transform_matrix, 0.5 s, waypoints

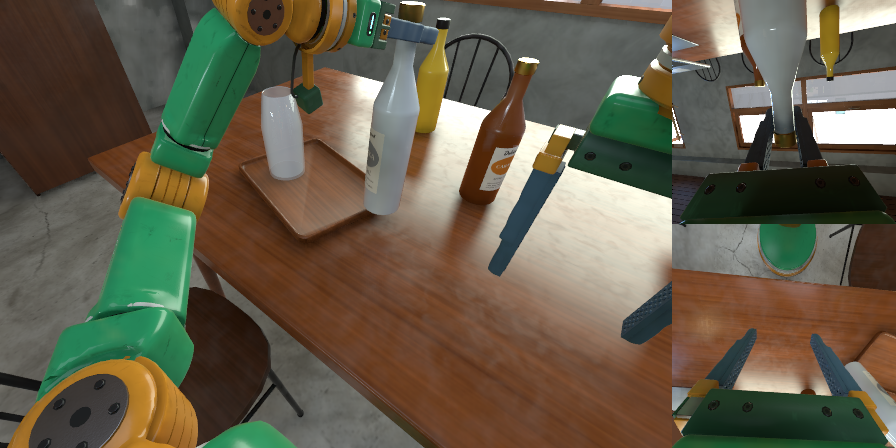R 331 8 212, 0 0 -100, 0 100 0, 80. L 532 259 311, 95 -18 -24, 19 98 1, 25. Camera 120 55 404, 56 46 -69, 63 -78 0
right matrix: -1.000 0.000 -0.002 0.331 0.000 1.000 -0.001 0.008 0.002 -0.001 -1.000 0.212; gripper: 0.080
left matrix: -0.231 0.191 0.954 0.532 0.051 0.982 -0.184 0.259 -0.972 0.006 -0.237 0.311; gripper: 0.025

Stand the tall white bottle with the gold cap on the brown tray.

right matrix: -1.000 0.000 -0.002 0.330 0.000 1.000 -0.002 0.008 0.002 -0.002 -1.000 0.212
left matrix: -0.230 -0.055 0.972 0.541 -0.003 0.998 0.056 0.358 -0.973 0.010 -0.230 0.308; gripper: 0.000
